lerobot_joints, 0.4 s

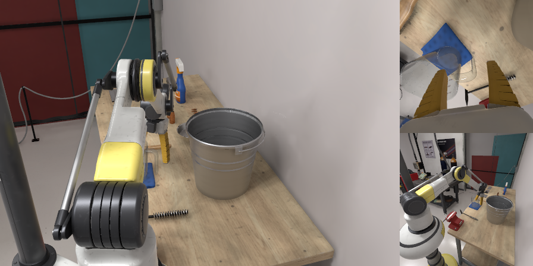R joints -27 73 127 8 96 16, 643 346 122, -16 7 -99, 18 -98 -10, 96. Torso joints 380. Camera -409 -411 999, 76 40 -51, 47 -88 1
{"j1.pos": -26.7, "j2.pos": 72.8, "j3.pos": 127.4, "j4.pos": 7.6, "j5.pos": 96.4, "j6.pos": 16.0, "grip.pos": 86, "t1.pos": 380.0}

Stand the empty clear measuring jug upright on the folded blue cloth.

{"j1.pos": -26.6, "j2.pos": 71.5, "j3.pos": 126.2, "j4.pos": 7.7, "j5.pos": 96.4, "j6.pos": 16.0, "grip.pos": 86, "t1.pos": 380.0}
